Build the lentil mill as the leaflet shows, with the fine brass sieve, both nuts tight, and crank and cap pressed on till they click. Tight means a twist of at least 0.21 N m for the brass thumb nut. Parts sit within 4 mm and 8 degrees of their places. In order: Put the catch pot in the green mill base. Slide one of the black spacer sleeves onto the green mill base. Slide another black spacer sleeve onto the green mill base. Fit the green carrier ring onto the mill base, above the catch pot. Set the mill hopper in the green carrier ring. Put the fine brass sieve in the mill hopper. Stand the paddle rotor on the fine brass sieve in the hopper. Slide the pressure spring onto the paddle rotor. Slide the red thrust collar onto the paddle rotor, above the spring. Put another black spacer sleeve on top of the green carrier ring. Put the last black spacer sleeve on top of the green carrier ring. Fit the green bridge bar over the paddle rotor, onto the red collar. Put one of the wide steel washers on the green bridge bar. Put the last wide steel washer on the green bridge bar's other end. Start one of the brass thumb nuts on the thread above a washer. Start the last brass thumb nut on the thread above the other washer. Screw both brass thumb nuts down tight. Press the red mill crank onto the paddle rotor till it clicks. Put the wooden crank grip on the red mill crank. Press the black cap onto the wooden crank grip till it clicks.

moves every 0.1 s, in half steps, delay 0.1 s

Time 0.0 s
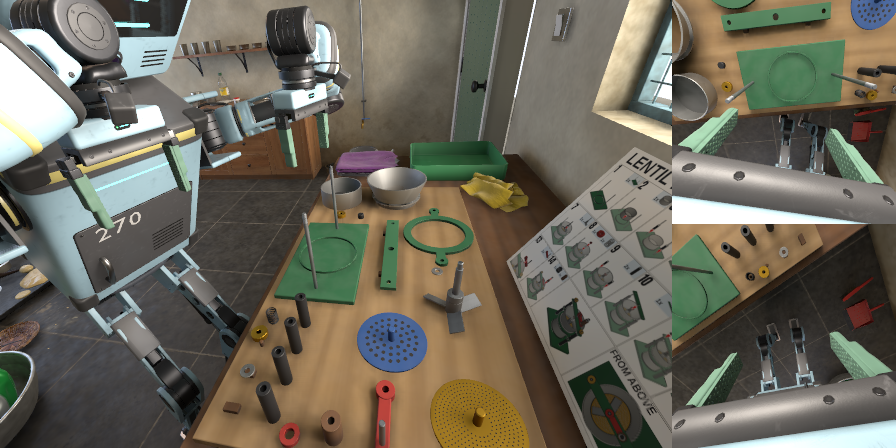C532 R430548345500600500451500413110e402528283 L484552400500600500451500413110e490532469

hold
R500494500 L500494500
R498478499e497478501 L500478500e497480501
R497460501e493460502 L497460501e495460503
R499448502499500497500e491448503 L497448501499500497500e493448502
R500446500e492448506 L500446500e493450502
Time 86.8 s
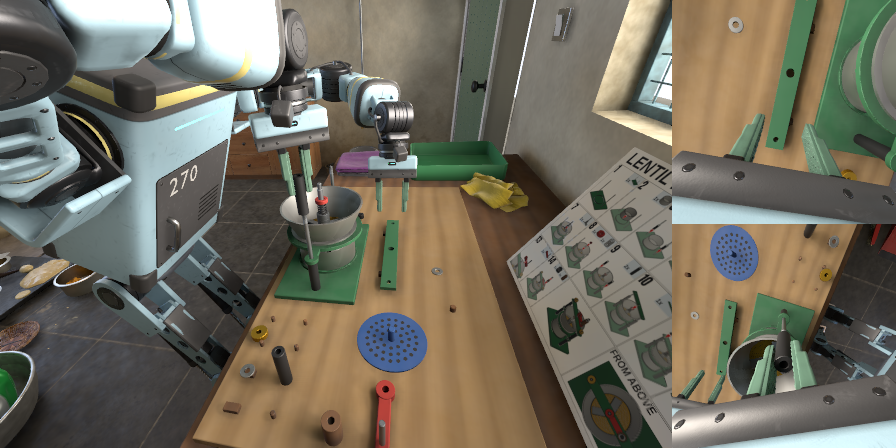C532 R482556364501600499406500467019e451492295 L529595411496597474402501519048e499528494

R500508500
hold
hold
hold
R500520500
R500544500
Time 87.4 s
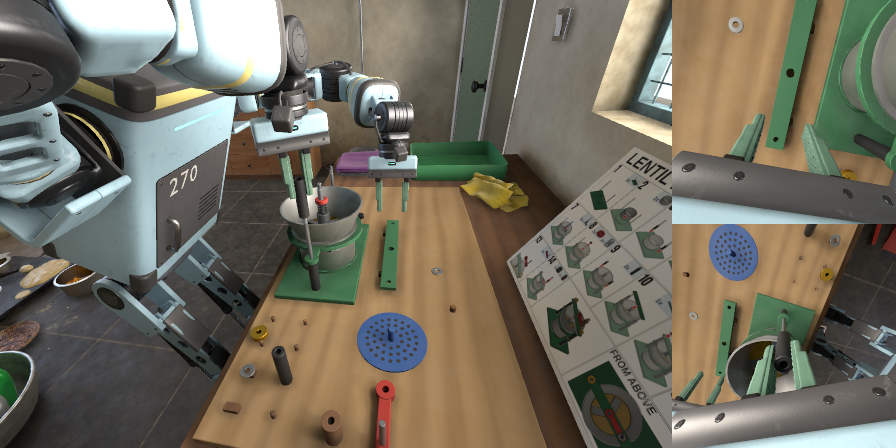C532 R482557364501600499406500467019e452493295 L529595411496597474402501519048e499528494

R501566498e514522502
R501578498
R500574500
R499560502
R499542502
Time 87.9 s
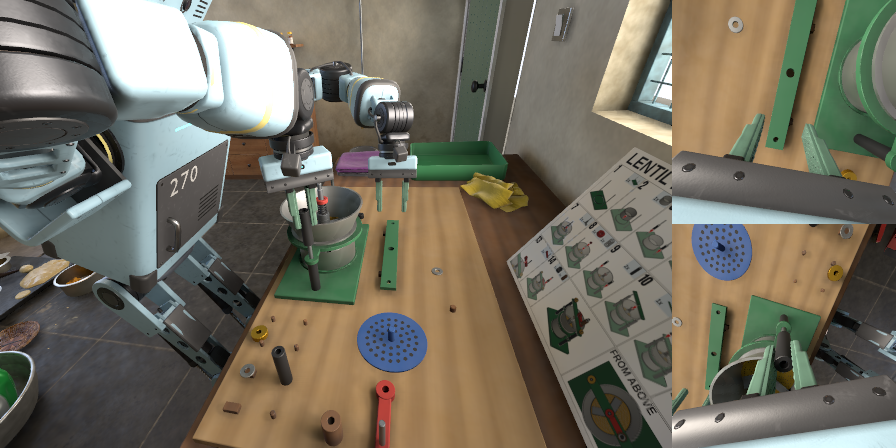C532 R482574364500600499406500467019e456500295 L529595411496597474402501519048e499528494

R500530500500500500514
R500514500500500500512
hold
R500500500
R500498500
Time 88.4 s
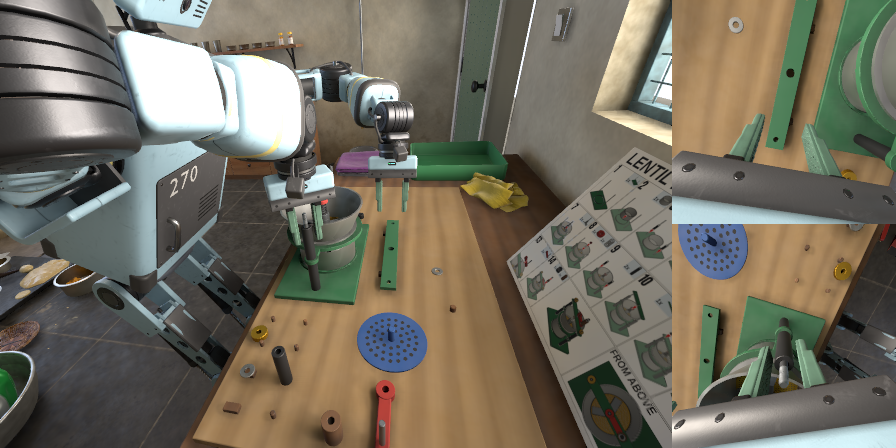C532 R482581364501600499406500467031e458503295 L529595411496597474402501519048e499528494

R500490500
R501480496
R503486478
R505500458e474504469
R509516433e464514455
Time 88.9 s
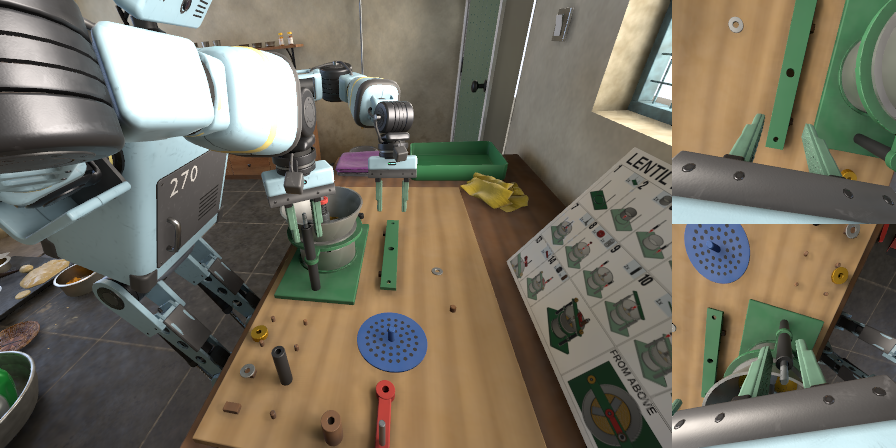C532 R483578361501600499406500467031e456502294 L529595411496597474402501519048e499528494

R511522413500500500505e449518442
R503528400e439526436
R494532395500500500500e430530436
R480534399
R470534404500500500500
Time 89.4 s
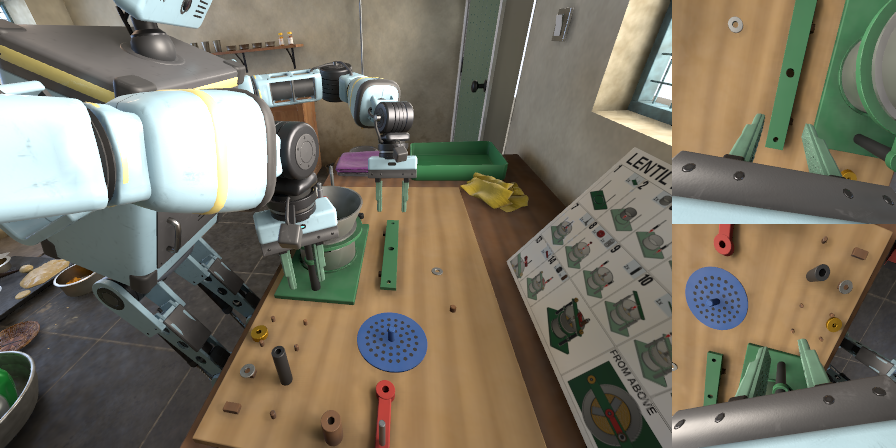C532 R483585337501600500406500467036e442508279 L529595411496597474402501519048e499528494

R461538414
R461532426
R468524448
R479516466
R490508484
